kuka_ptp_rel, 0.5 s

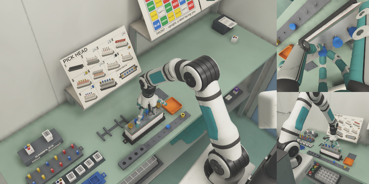R joints 14 31 111 0 39 -6, 543 -119 136, -1 0 -100, 99 -13 -1, 15, tips 0 -15 145, 103 -33 138, 10 12 145, -10 13 145, -102 -33 138. Torso joints 791. Camera -5 597 1409, 41 -48 -78, -76 -65 0

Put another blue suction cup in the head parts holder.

PTP_REL {A1 0.30, A2 -1.17, A3 -0.19, A4 0.00, A5 1.37, A6 -0.31}
GRIP(0.5)
SET_thumb({thumb_x 0.0, thumb_y -6.0, thumb_z 4.5})
SET_middle({middle_x 2.5, middle_y 4.2, middle_z 3.2})
SET_ring({ring_x -2.2, ring_y 3.8, ring_z 3.2})
SET_little({little_x 3.9, little_y 1.3, little_z 2.6})
